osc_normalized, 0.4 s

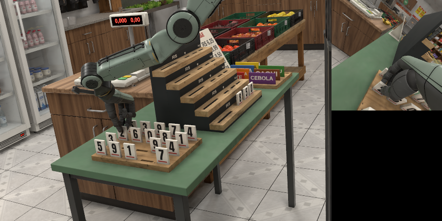R 645 -38 853, -1 -1 -100, -27 -96 1, 3, tips 20 46 149, 31 69 150, 8 68 151, -13 49 75. Base. Camera 19 1319 1391, 30 -90 -32, -95 -27 -13

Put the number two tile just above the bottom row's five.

[-0.001, 0.010, 0.073, 0.000, 0.000, 0.000, 1.00, 0.000, 0.000, 0.000, 0.000, 0.000, 0.000, 0.000, 0.000, 0.000, 0.000, 0.007, -0.023, 0.000, 0.000, 0.000]
